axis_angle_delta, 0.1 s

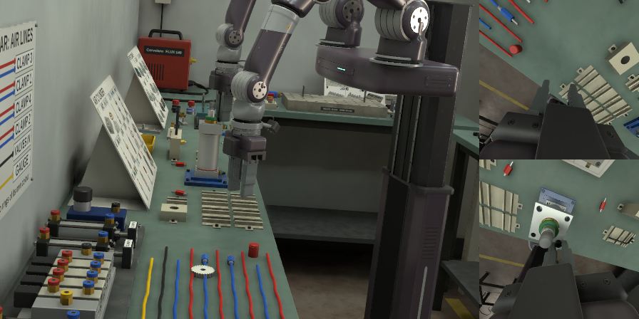R 401 -138 184, 0 0 -100, 31 -95 0, 12. L 473 339 111, 0 0 -100, 34 -94 0, 39. Base. Camera 930 1868 543, -27 -93 -22, -96 26 9

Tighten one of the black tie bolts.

right position: 0.0 0.5 0.1; rotation: 0.01 0.01 -1.00 26.7; gripper: 0.0
left position: 0.0 0.0 0.0
base: 0.0 0.0 0.0
